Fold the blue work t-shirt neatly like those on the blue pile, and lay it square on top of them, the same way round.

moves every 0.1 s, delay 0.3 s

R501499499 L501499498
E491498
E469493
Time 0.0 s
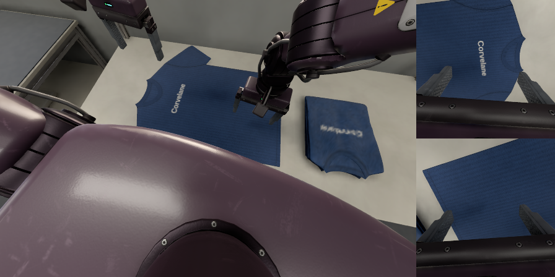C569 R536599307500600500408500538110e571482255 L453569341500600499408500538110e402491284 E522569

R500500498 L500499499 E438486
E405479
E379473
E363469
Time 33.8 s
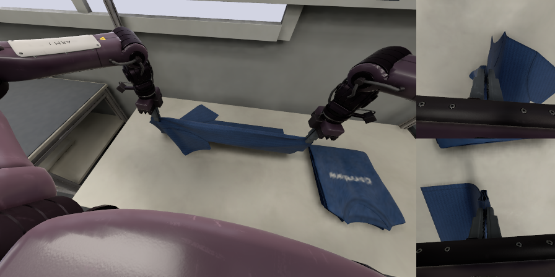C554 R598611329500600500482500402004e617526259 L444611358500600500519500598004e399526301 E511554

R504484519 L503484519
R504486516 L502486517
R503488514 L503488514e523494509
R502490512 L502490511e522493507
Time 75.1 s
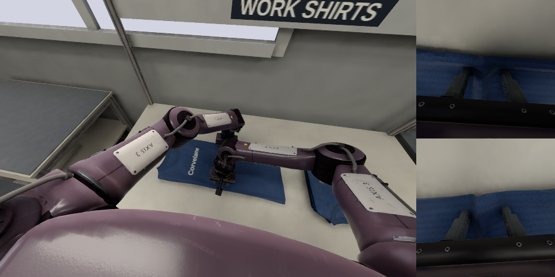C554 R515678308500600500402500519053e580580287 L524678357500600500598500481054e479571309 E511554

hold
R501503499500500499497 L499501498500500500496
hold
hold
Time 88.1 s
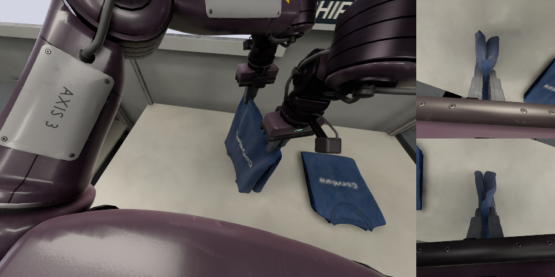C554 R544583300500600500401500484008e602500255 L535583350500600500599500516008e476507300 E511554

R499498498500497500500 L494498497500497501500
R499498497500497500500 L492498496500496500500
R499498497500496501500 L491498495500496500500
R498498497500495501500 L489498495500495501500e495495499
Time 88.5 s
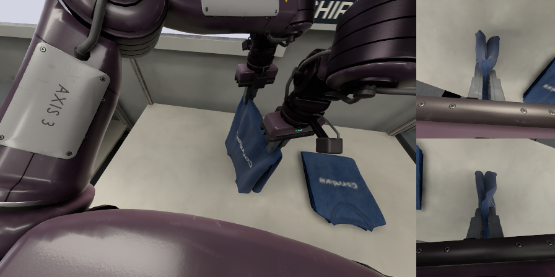C554 R544583300500600500402500482008e603500254 L535583350500600500599500517008e474507300 E511554

R498498496500494500500 L489498494500494501500e495494498
R499498496500493500500 L488498493499493501500e492496499
R499497496500492501500 L487498492499493501500
R499497496500492502500 L485498491500492501500
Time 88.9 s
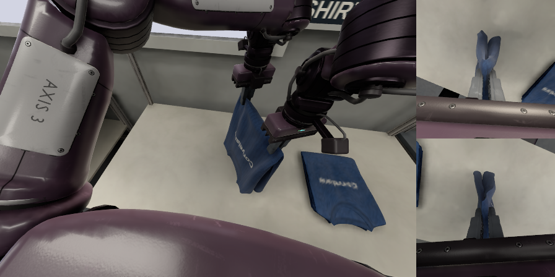C554 R544583299499600500403499476008e603501253 L532582348499600500597501523008e471505300 E511554

R498498495500492501500 L484498490500491501500e488493499
R498498495499491501500 L484497489499491501500e489492498
R498497495499490501500 L483497488499491501500e489495500
R498497495499490502500 L483497487499490502500e488495499
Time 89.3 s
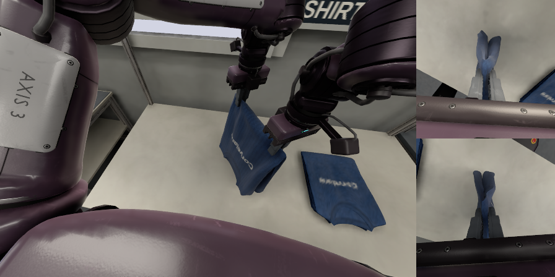C554 R544582298497600499406497466008e605501252 L526582345497600500594503534008e466503301 E511554

R498497495499490502500 L482497486499490502500e489493496
R498497495499490502500 L483498485499490502500e487494497
R498498494499490502500 L482498484499489502500e487494497
R497498494499490502500 L482498484498489502500e487492495
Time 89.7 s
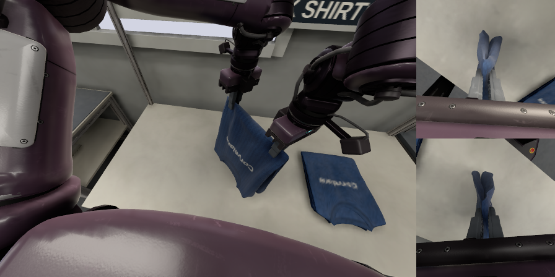C554 R544581296495600497412495452008e606501251 L520581341495600498588505547008e459499300 E511554

R496498494499489501500 L482498483498489502500e487494496
R496498494498489501500 L482498481498489502500e485498499
R496498493498489502500 L482498481498489502500e485497497
R496498493498489502500 L482498480497489502500e487494494
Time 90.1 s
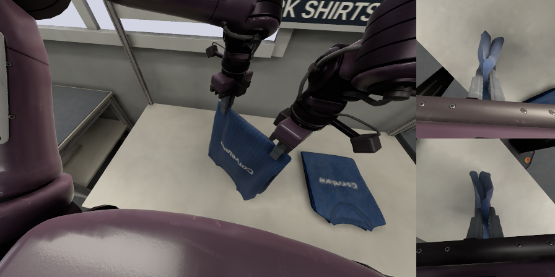C554 R543581294492600495421491440008e607502249 L513580335493600495579509560008e452496298 E511554

R496498493497489502500 L483499479497489502500e486496495
R496498493497489502500 L484498478497489502500
R496499492497489502500 L484498477497490502500
R495499492497490502500 L484499478497490502500e485498497
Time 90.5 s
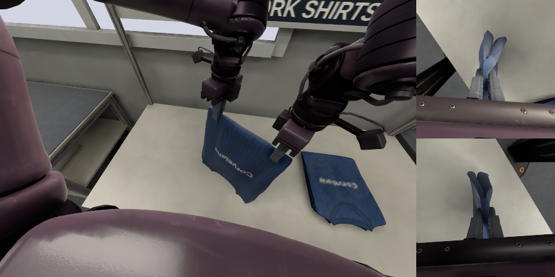C554 R542580292491599491432487427008e607501249 L505580327491599491568513573008e445493296 E511554

R494499492497490502500 L485499477497490502500e487495493
R494498491497490502500 L486499477497490502500e486498495
R495498491497491502500 L486499476496491502500
R495499491497491502500 L487499477496491502500
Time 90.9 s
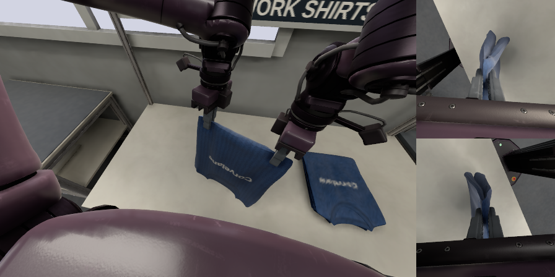C554 R541580289490598485446482418008e606501250 L498579317490598485555518582008e437493295 E511554

R494499491497491502500 L488499478496491502500
R494499491497492501500 L489499479497492501500
R494499491497493501500e494495503 L490499479497493501500
R494499490497494501500 L491499479497493501500
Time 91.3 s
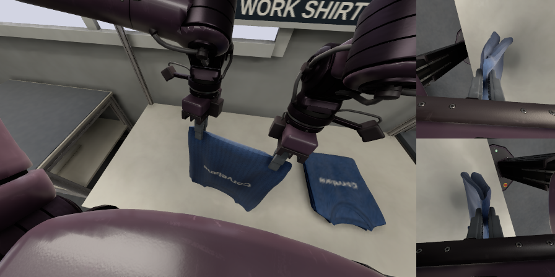C554 R539579286490597479459476412008e605500251 L493579308490597479542524588008e430493294 E511554

R495499490497494501500 L492499480497494501500
R495499490497494501500 L492500481497494501500
R495499491497494501500 L493500482497495501500
R496499491497495501500 L493499483497495501500e490504498
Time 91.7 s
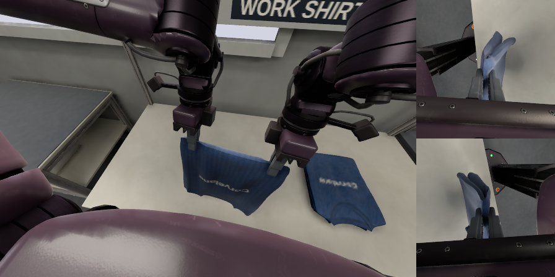C554 R537579282491596473469472409008e603499252 L489579299491596473531528591008e423495294 E511554

R496500491497496501500 L494499484497496500500e490503498
R496500491498496500500 L495499485497496500500
R497499492498497500500 L495499486498496501500
R497499493498497501500 L495500488498497501500
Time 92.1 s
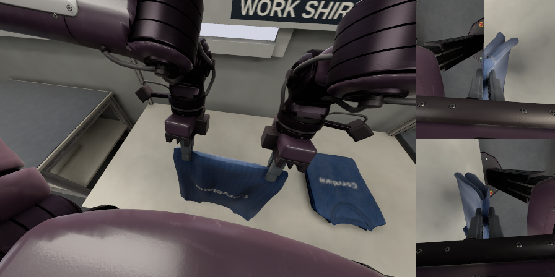C554 R535579279492594468477467408008e602498253 L485579291492595469523532592008e417498293 E511554

R497499494499497501500 L497499490498498500500
R498499495499498500500 L498499492499498500500
R498499495499499500500 L498499493499498500500
L498499494
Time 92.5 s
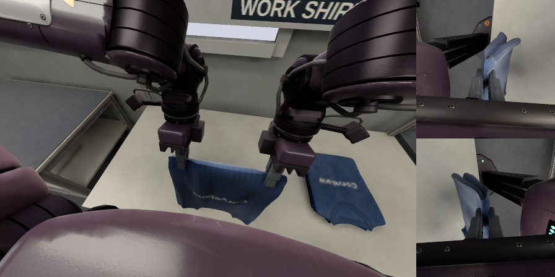C554 R533579276493593465482464408008e601498255 L483579286493593465518536592008e413500293 E511554

R499500498500499500500
hold
R500499498
hold
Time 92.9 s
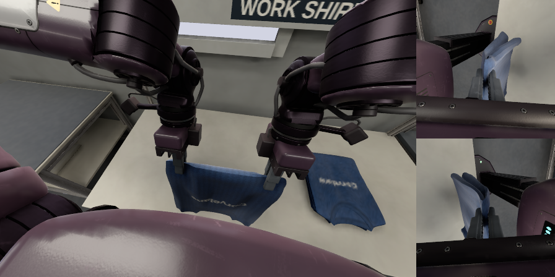C554 R533579274494593463484463409008e601498255 L482579283494593463516537591008e411501293 E511554

L500500498
hold
hold
L501499499
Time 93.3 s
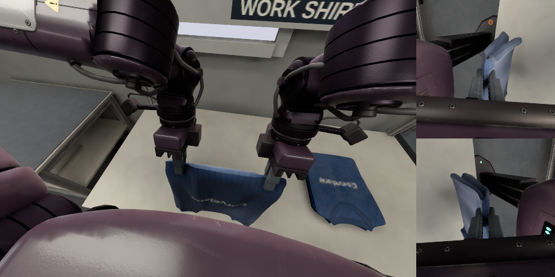C554 R533579274494593463484463408008e600498255 L482579283494593463516537591008e411501293 E511554

L502499499
hold
hold
hold
hold
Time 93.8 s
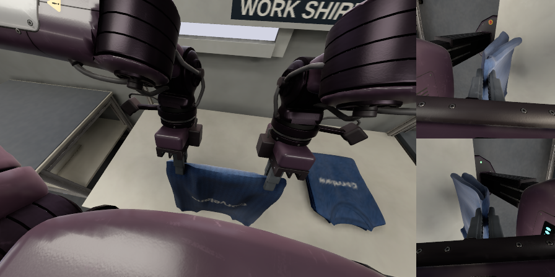C554 R533579274494593463484463408008e601498255 L483579283494593463516537591008e411501294 E511554

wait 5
B500498500
B500493500
B500487500
B500480500
R504500498 B500474500
B500468500
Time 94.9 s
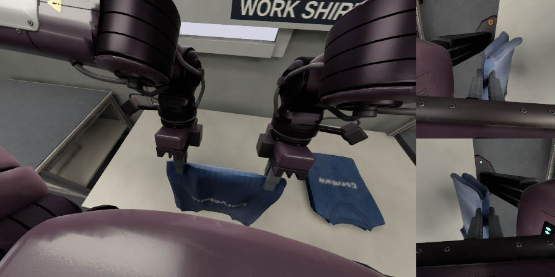C554 R533579274494593463484463408008e601498255 L483579283494593463516537591008e412501293 E511554

B500463500
B501458499
B501454499
B500450500
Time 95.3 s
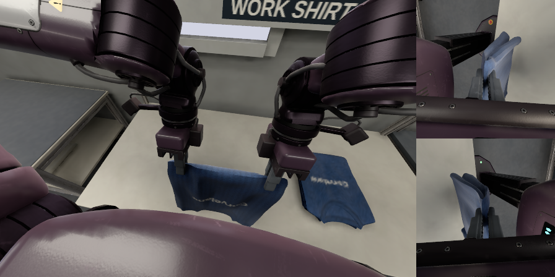C554 R533579274494593463484463408008e601498255 L483579283494593463516537591008e412501294 E511554

B500445500
B500442499
B500440499
B500438499
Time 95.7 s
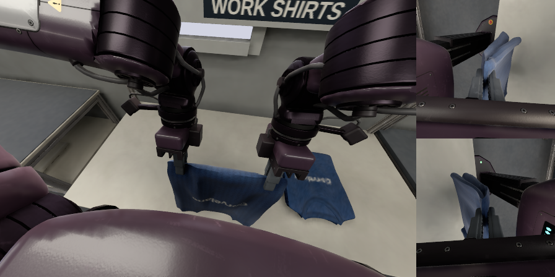C554 R533579274494593463484463408008e601498255 L483579283494593463516537591008e412501293 E511554

B501436500
B501435500
B501435500
B500436499
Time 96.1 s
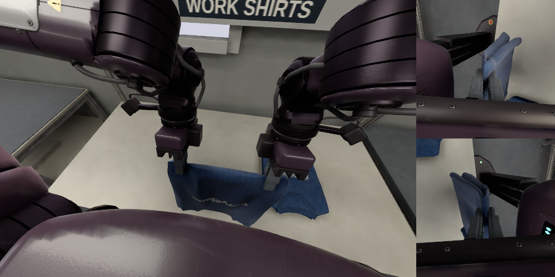C554 R533579274494593464484463408008e601498255 L483579283494593463516537591008e411501294 E511554

B500437499
B500438499
B500440500
B500443500
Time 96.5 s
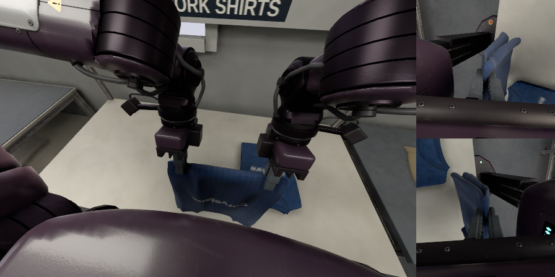C554 R532579274494593463484463408008e600498255 L483579283494593463516537591008e411501293 E511554

B501447500
B501451499
B500455499
B500460500
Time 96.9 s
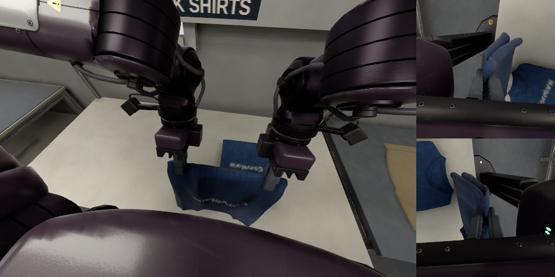C554 R532579274494593464484463408008e600498255 L483579283494593463516537591008e411501294 E511554

B500465500
B500470500
B500476500
B500483500
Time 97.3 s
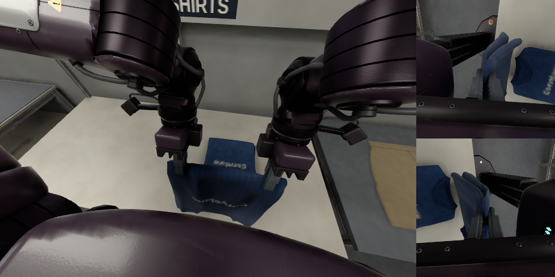C554 R532579274494593463484463408008e600498255 L483579283493593463516537591008e410501294 E511554

B500489499
hold
hold
hold
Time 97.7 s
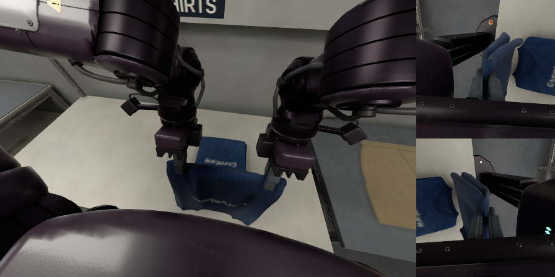C554 R532579274494593464485463408008e599498255 L482579283493593463516537591008e410501294 E511554

hold
hold
hold
hold
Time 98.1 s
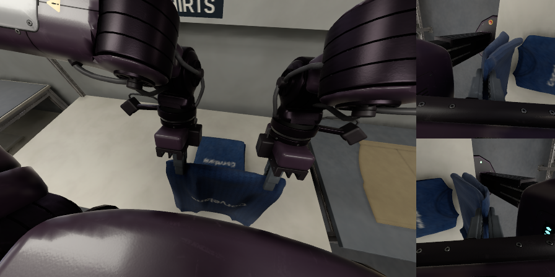C554 R532579274494593463484463408008e601498255 L483579283494593463516537591008e411501293 E511554

hold
hold
hold
hold
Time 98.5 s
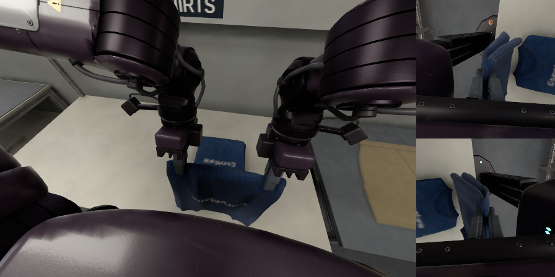C554 R533579274494593463484463408008e600498255 L483579283494593463516537591008e411501294 E511554

hold
hold
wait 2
R499500499 L500500499
R499501499499501500500 L499502499
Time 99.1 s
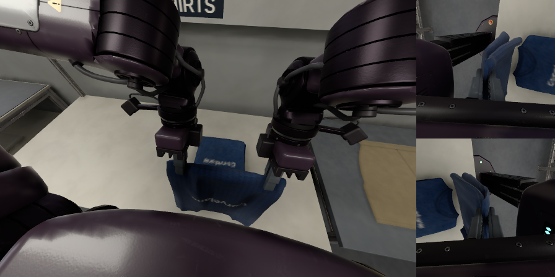C554 R533579274494593463484463408008e600498255 L483579283494593463516537591008e411501294 E511554

R499503500 L499504499
R499505501 L499505500
R499507502 L499507501
R499509502 L499509501
R499511502500499500500 L499510502
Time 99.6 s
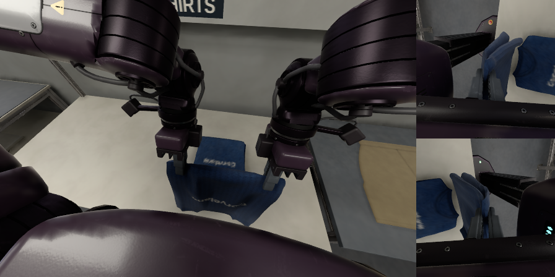C554 R532580274494593463483462409008e600499256 L483580283494593463516537591008e411502294 E511554

R499512503 L499511503500499500500
R499513504501499501500 L499513503
R500514505 L500515504
R501516505 L500517505
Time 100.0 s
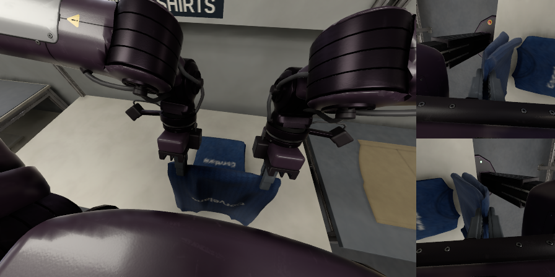C554 R532584276494593463484462409008e600500259 L482584285494593463516537591008e411503296 E511554

R501518506 L501517506
R501519508e492504512 L501518507500499500500e508504508
R501518510 L501518509
R502516512 L502516512
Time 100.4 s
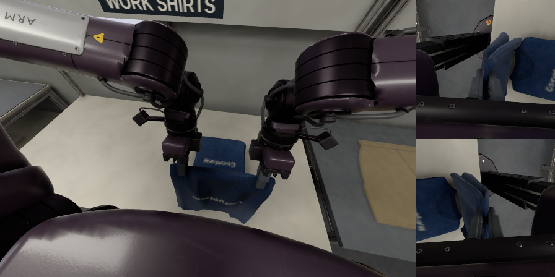C554 R532591279493593463485463408008e599502263 L482591287494593463515537591008e413506299 E511554

R503514515 L503514516
R503512519500499500500 L503512519
R504511522 L503511521
R504512522 L503512522
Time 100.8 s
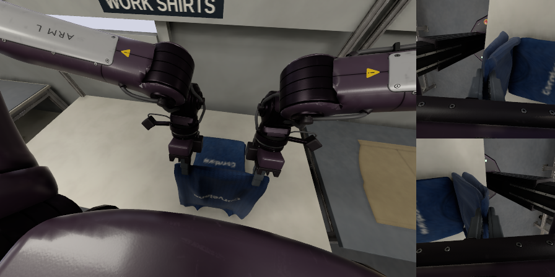C554 R533599283493593463485462409008e597505268 L483599291494593463515538591008e416509302 E511554

R503512521 L503512522
R503512521 L504512522e516501506
R504512522 L504512522
R504512522e485504512 L504511522
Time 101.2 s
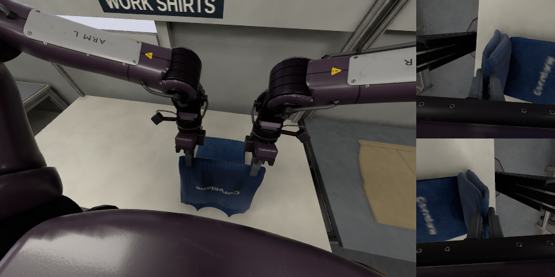C554 R534605293494593463486462409008e593507273 L484605301494593463515538591008e420511306 E511554

R503511522 L504512522
R503512522 L503512522
R504512522 L503512521
R504512521 L504511521
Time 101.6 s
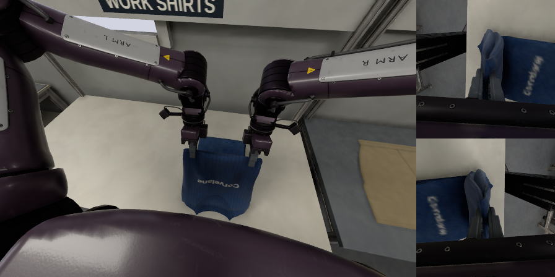C554 R536610303494593463486462409008e587509278 L486610311494593463515538591008e426512308 E511554

R504512520e490516514 L503512520
R503512519e492521515 L503512520
R503512519e491521514 L503512519e515516509
R503512518e488516512 L503511517e514516509
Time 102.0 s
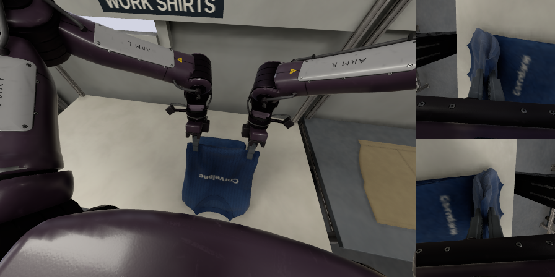C554 R538616313494593463486462409008e582512283 L488616321494593463515538591008e433515311 E511554

R502511516 L503511516e516513507
R502511515 L502511515501500500500
R502511514501500500500 L502511514
R502511513e489514508 L502511513
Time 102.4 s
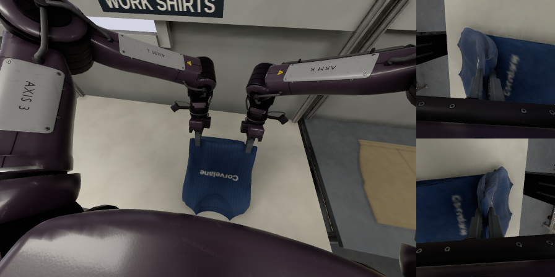C554 R539622322494592463486462409008e578520288 L489621330494593462515538591008e438520314 E511554

R502510512501500500500e491517508 L502511512501500500500
R502509510e490516507 L502509511e511514505
R502508509501500500500 L501508509501500500500e510514504
R502507507 L501507507e510512503
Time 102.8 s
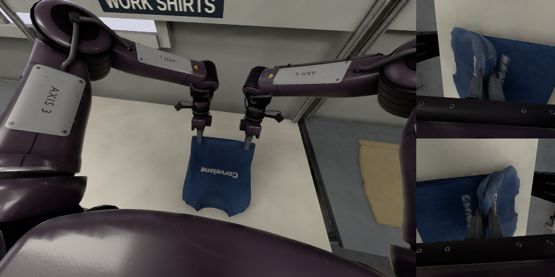C554 R540627329494593463486463408008e574525292 L490627337494593463515538591008e444524316 E511554

R501506505 L501506506501500500500
R501505505501500499500 L501505504
R501504504 L501504503
R500503501 L500502502
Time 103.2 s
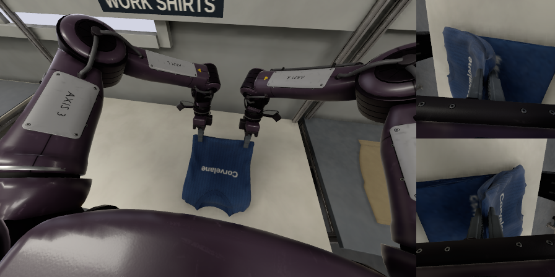C554 R541631333494593464485463408008e571530294 L491631342494593464515537592008e447529317 E511554

R501501500 L500501501
R501500499
hold
hold
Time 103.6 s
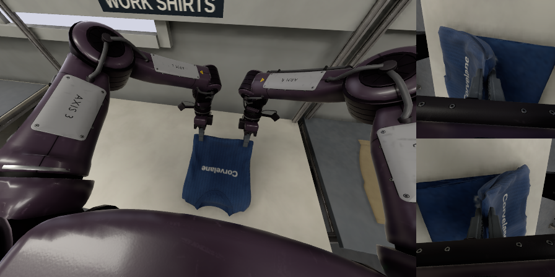C554 R541633336495593464485464408008e569532295 L491633344494593464515536592008e449531318 E511554

hold
hold
hold
R501499498
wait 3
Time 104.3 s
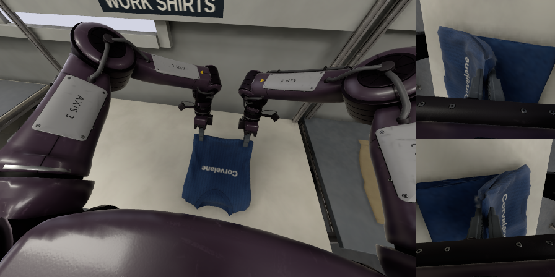C554 R541633336495593464485464408008e569532295 L491633344494593464515536592008e449531318 E511554

hold
R500500499 L500500500
R501500501 L500501501
R501502503 L500502504
R501503506 L501502506501500500500
R501504508 L501504508
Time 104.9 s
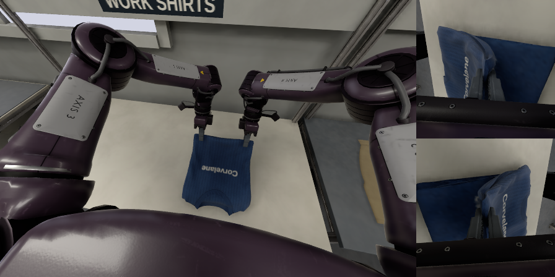C554 R541633336495593464485464408008e569532295 L491633345494593464515536592008e450531318 E511554

R501505510501500500500 L501506510
R501508512502500500500e485518505 L502507512502500500500
R503509513e484521505 L502508513e515518502
R503510512502500500500 L502510514502499500500
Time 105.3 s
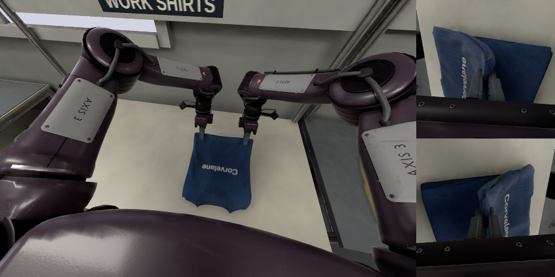C554 R542635340495593464485464408008e565534296 L492635348494593465515536592008e452533318 E511554

R502512513503500500500 L502512513502499500500
R502513513503500499500 L502513513503500500500
R502514513503500499500e477530501 L502514513504500499500
R502515512505500500500e481537500 L501515512505500499500e512523499
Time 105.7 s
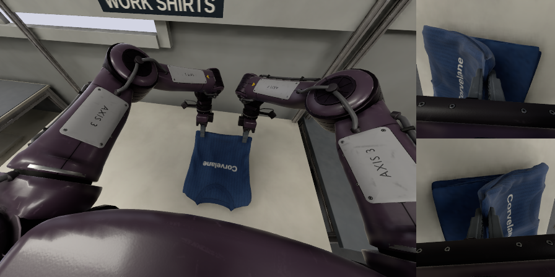C554 R543640347494594467485467407008e560541298 L493640355495594467515533593008e458539318 E511554

R501517509506500500500e491526499 L501517512505500499500e512524499
R502517506505500499500 L501517510505500500500
R503516505505500499500 L501516507505500500500
R502515505505500499500 L501516506505500499500e506519498
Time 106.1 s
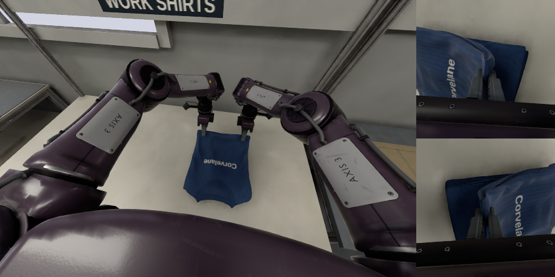C554 R544647353495596473485472405008e553552298 L494647361496596472515528595008e462546318 E511554

R502515505505500499500 L500515505505500499500e504519498
R501514504505500499500 L500514503505500499500e501516498
R502512503504500499500 L499512502505499499500
R501510500504500500500 L499510501504499499500
